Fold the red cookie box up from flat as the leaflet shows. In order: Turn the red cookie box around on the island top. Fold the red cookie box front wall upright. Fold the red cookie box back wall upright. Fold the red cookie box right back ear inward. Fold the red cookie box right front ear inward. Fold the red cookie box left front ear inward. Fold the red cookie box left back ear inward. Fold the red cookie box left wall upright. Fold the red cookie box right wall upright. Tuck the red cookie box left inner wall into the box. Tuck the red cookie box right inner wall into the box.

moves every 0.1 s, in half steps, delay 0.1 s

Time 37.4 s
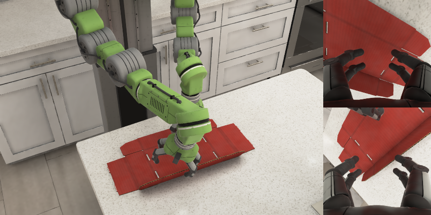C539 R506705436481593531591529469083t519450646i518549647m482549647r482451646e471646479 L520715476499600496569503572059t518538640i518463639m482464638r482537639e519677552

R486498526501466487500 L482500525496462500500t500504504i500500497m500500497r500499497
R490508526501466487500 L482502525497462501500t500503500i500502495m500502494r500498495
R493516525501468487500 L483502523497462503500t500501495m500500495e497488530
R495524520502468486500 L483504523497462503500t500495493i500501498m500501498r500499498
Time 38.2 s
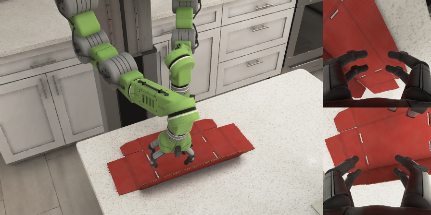C539 R503711444487596524598508521082t519451646i518549646m482549647r482451646e464658490 L513716486501599490516510598040t518529631i518473630m482473629r482527630e518675566

R513540506501476489500 L483506523497464503500
R513540506501484494500 L484510521497464501500
R512538508500494496500 L486514520497462501500
R507534508 L488518517495462502500
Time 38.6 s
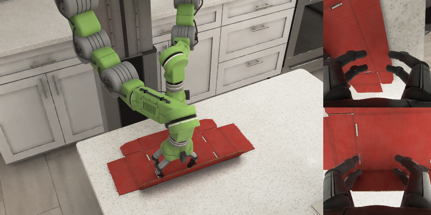C539 R506719445490597523592500539082t519451646i518549646m482549647r482451646e464667491 L509717490504599488487513598043t518530631i518471630m482471630r482529631e519675571

R502530505 L491520511495464502500
R498528505r500501501 L495526506497468501500
Rm500502501 L500530500499474502500
Rr500503502 L502526496499484502500
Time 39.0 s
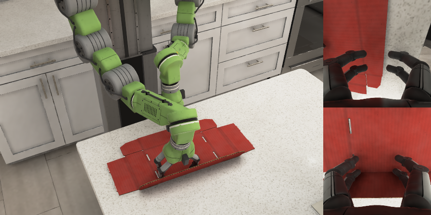C539 R508723445492598520592499539082t519451646i518549646m482547646r482449645e465670491 L507722493506599486461515591043t518530631i518470630m482471630r482530631e519675575

hold
Rr500504502
Rm500503501 L500500496500500500500
Rr500504502
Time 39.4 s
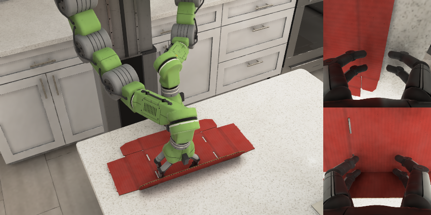C539 R508723445492598520592500539082t519451646i518549646m482547646r482449645e464670491 L507725493507599486454516588043t518530631i518470630m482471630r482530631e519676575

Rm500504502r500505503
hold
Rm500504502r500505503 L502502495
R497528503r500505502 L503502493
Rm500505501 L504504491
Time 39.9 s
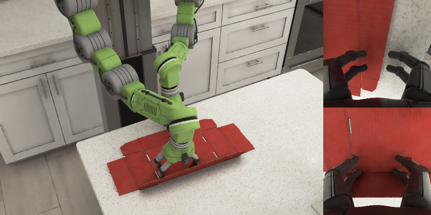C539 R508723445492598519592500539082t519451646i518549646m482548647r482450647e465670491 L507725493507599486454516587043t518530631i518470630m482471630r482530631e519676575

Rr500506502
hold
Rm500506501
hold
L504504495
Rr500506501 L506512496504496502500
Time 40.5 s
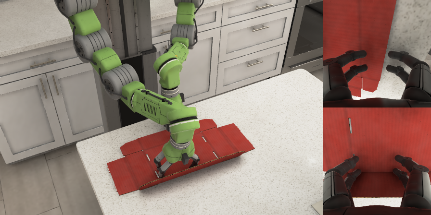C539 R507723445492598519592500539082t519451646i518549646m482548647r482450647e465670491 L507725493507599486454516588043t518530631i518470630m482471630r482530631e519676575

Rm500506501 L509518495504492500500
Rr500506501 L508516493508490493500
L507510490508486488500
Rm500506501 L510506487505480494500
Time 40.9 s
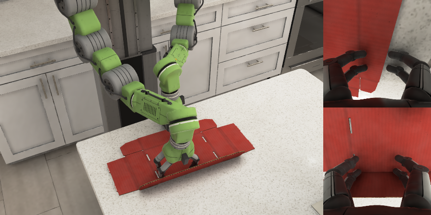C539 R507723445492598519592500539082t519451646i518549646m482548647r482450647e464670491 L508728493509599489450514586043t518530631i518470630m482471630r482530631e519677573

Rr500506501 L512506488501480498500
L509506489500486500500
Rr500506501 L507506490496492505500t501496500
Rm500506500 L507504490485496513500t501495500
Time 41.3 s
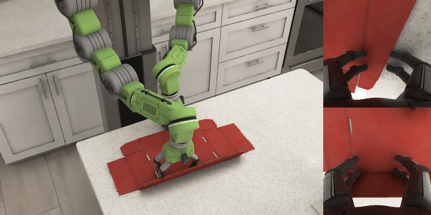C539 R507723445492598519592500539082t519451646i518549646m482549647r482451646e464670491 L510727492512599492440513579048t518534631i518470630m482471630r482530631e518675570

L506500492477498520500t501493500
L506498492474498523500t500492500
L504496491474496523500t500494500i500502500m500502500r500498500
L504494491471494524500t500493498i500506498m500505498r500495499
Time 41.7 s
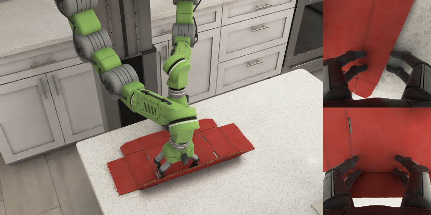C539 R507723445492598519592500539082t519451646i518549646m482549646r482451646e464670491 L510727492499598479438516577049t519535632i518470630m482471630r482529630e520677579

L505494489474498523500m500506498r500495499
Rm500507501r500507502 L502496486478510519500t500494498i500504499m500504499
L500496485483518514500i500500501m500501501r500499500
L499498484490522508500t500495498i500498501m500498502r500501501
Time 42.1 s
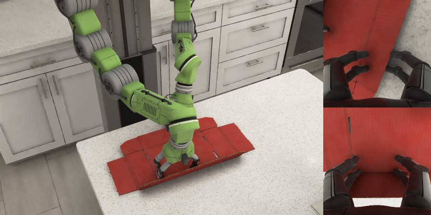C539 R507723445492598519592500539082t519451646i518549646m482549646r482451646e464670491 L510726491484591463437519575043t519535633i518476629m482475628r482526629e519679589

L498500486496524505500t500496499i500497501
L496500485499524502500t500497499m500496503r500502501
L496502485499526502500m500497502
L496502485500532500500t500498499i500498500
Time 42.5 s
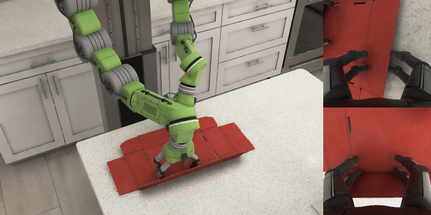C539 R507723445492598519592500539082t519451646i518549646m482549647r482451647e464670491 L509725489474589463453521586044t519534632i518473630m482473630r482527630e518680588

L496502485502534496500i500499500
L494500484504530486500t500497499m500501500r500499500
L495500487506524478500i500502499m500502499r500497499
L497500488505518469500t500497499r500496499
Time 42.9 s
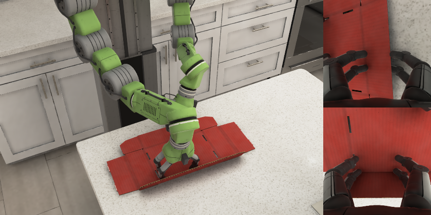C539 R507723445492598519592500539082t519451646i518549646m482549647r482451647e464670491 L507725488472592471475522594045t519533631i518472630m482472630r482530631e519680582

L497500488505512465500
L499498488504504462500r500496499
L502498490504494467500r500498499
L506498492503480479500i500499501m500499501
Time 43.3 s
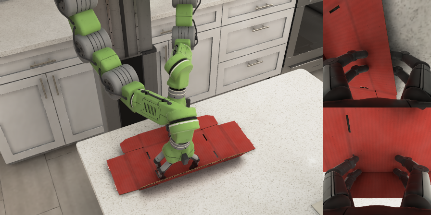C539 R507722445492598519592500539082t519451646i518549646m482549647r482451647e464670491 L507725487495597476487523596041t519531630i518474629m482474629r482527630e519679577

L510500492500468491500t500499500i500497501m500497501r500503500
L513502495500464496500i500496501m500496501r500503500
L511502494501468498500r500504501
hold
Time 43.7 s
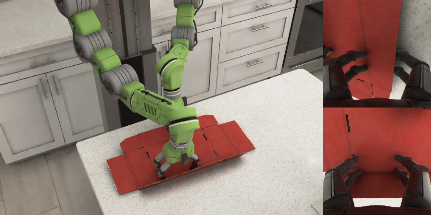C539 R507722445492598519592500539082t519451646i518549646m482549647r482451647e464670491 L509725487508597477467525591043t519530630i518471630m482471630r482529630e519678575

hold
Lr500499500
hold
R498520505t500496500i500504500m500511500r500502502
R498500505m500512500r500501502
R497484512500500500500m500512500r500499501
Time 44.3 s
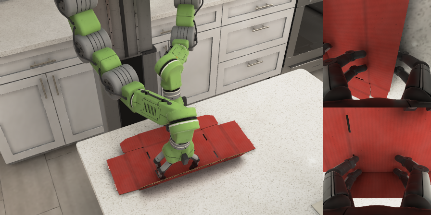C539 R507722445492598519592500539083t519450646i518549647m482550647r482452647e464670491 L510725486509597477463524590044t519530630i518470630m482470630r482530631e519678574

R492482523485500493500m500501500
R483486532473500488500m500494500r500496499
R483500532473502488500
R488514521480502491500m500495500r500497499 L498498505
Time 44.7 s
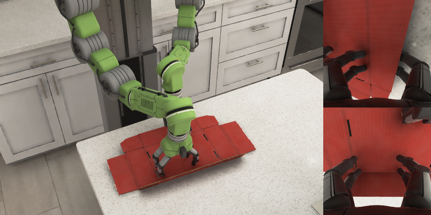C539 R506720448496599510592500539090t519447646i518553647m482558647r482450648e459675500 L510725485509597478463524590044t519530630i518470630m482470630r482530631e519678574

R495528506491500496500
R500532500 L502500496500498500500
R501534498499500502500 L502490496498498499500
R497536501e498508505 L502478496494500499500e501504503
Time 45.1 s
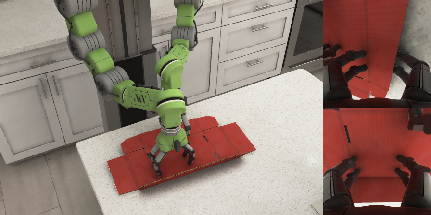C539 R505723450501600500592499539090t519447646i518553646m482554647r482447647e455681505 L510725486509597477463524590044t519530631i518470630m482470630r482530631e519678574

Rt499501501 L502466492490500498500r500499499
R495532502i500501501 L505458485487500494500
L508458477482500492500
L511464472476500491500r500498498
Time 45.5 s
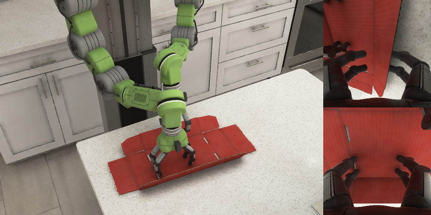C539 R505724450501600499592500539090t519447646i518553646m482553646r482447646e455681506 L511719485512595470464532587046t519532632i518470630m482470630r482531631e519678576

Ri500501502 L516472470472500489500t500497498r500497498
L524480467469500486500
Rm500499500 L530490468467500485500
L534502469466500487500t499496498r500497499
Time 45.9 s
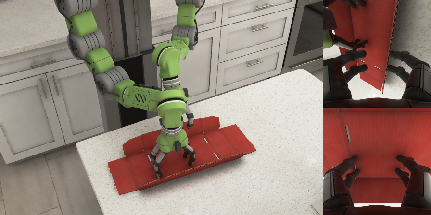C539 R505724450501600499592500539090t519447647i518553646m482554646r482447646e455681505 L513713480518587454466550580046t519532631i518470630m482470630r482531631e521680580

Rr500500501 L532514473468500488500
L531524477469500486500t500496499
Rt499500500i500501502 L528528482471500487500t500497500
Rr500500502 L519520491480500491500t500499501r500500501
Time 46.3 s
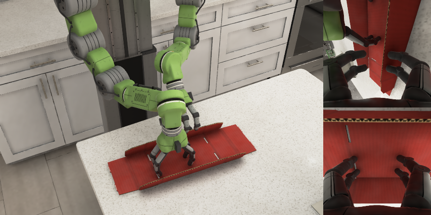C539 R505724450501600499592499539090t519447647i518553646m482553646r482447646e455681505 L520712474526571434472571565043t518529629i518470630m482470630r482529629e523684588

L506502505502500501500t500500502r500501502
L494492517520506505500t500502502
L485492524525518498500t500502502r500502502
L480496528521528492500t500503502r500502502
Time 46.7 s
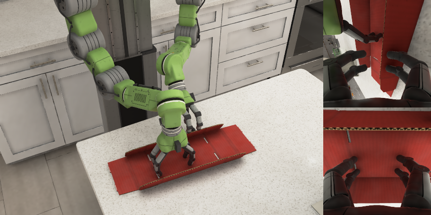C539 R505724450501600499592499539090t518447647i518553647m482553646r482447647e455681505 L522713474528565429475576560041t518527629i518470630m482470630r482528629e523684591

Rt501500500 L480492530519532491500
L485486528521534492500t500504502i500496503m500496503r500505504
Ri500502501 L492484527522534490500t500507507i500492510m500492510r500511511
L499484526520534489500t500513514i500486516m500486516r500518517e492500503
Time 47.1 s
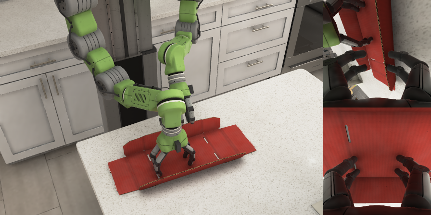C539 R505724450501600499592499539089t518447647i518552647m482553646r482447647e455681505 L518710481518574435493567574044t518530631i518470630m482470630r482531632e524681595

Rr500501501 L510488527522534490500t500514513i500489512m500489512r500516513e488506501
L519494526522534490500i500491507m500491507r500508506
L524496524521534492500t500506503r500500499
L527500523521534492500r500497498
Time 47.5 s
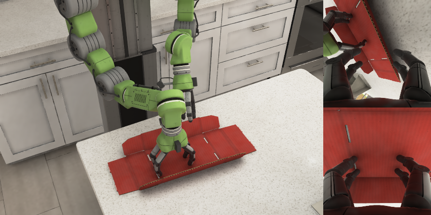C539 R505724450501600499592499539090t519447647i518553647m482553646r482447647e455682505 L519707489508582444521554582075t518545647i518455646m482455646r482551648e521680596

Ri500502501 L528500521520532489500t500501499
L528502520520532489500
L531504523520532489500
Ri500503501 L531504523520532489500
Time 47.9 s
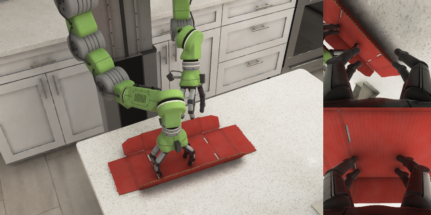C539 R505724450501600499592499539090t519447647i518553647m482553646r482447647e455682505 L524706495501589455545540580079t518548647i518452647m482452647r482548646e518678594

L531506523520534489500
L532508521519532491500
L534508522519532491500
L534508522520532489500
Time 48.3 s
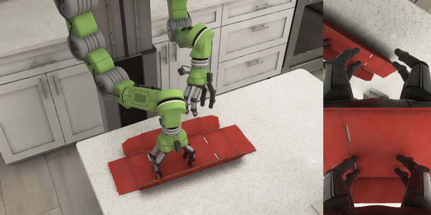C539 R505724450501600499592499539090t519447647i518553646m482553646r482447646e455682505 L531707502499595468566525571079t518548646i518452647m482452647r482548646e516677591

L534508522520532489500
L533510524520532489500
L535514525520532489500
L538522522518530490500
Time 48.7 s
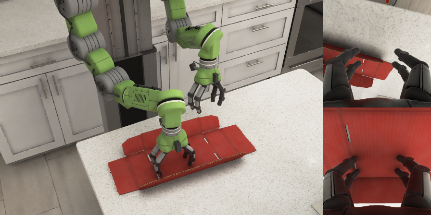C539 R505724450501600499592499539090t519447647i518553646m482553646r482447646e455682505 L538709508500598482583511554079t518548646i518452647m482452647r482548646e515675587

Re493484510 L544538520514524493500e500530485
L542544515511514494500e499536488
L524526505506506496500e500516496
Le499504502
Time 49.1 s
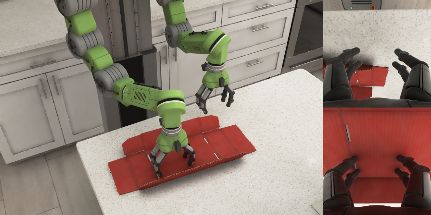C539 R505724450501600499592499539090t519447647i518553646m482553646r482447646e455679506 L547716514502600492592501539079t518548646i518452647m482452647r482548646e515679584

hold
hold
Rr500500501 L511500470500502500500
L522500446
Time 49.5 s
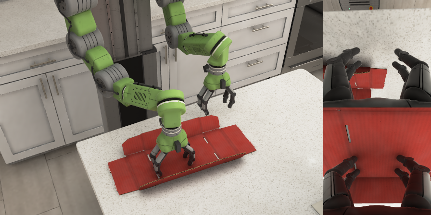C539 R505724450501600499592499539090t519447647i518553646m482553646r482447646e455679506 L547717514503600492592500538079t518548646i518452647m482452647r482548646e515680584

L528500438500502500500
L525500435500502500500
L519500414
Rt499500500 L509500399
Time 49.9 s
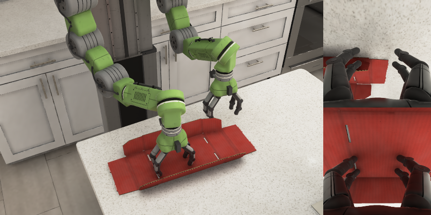C539 R505724450501600499592499539090t519447647i518553646m482553646r482447646e455679506 L552716503502600492593500537079t518547646i518452647m482452647r482548646e521680572

L483498407
L456500432
L444502459m500496499
L449498477i500495499
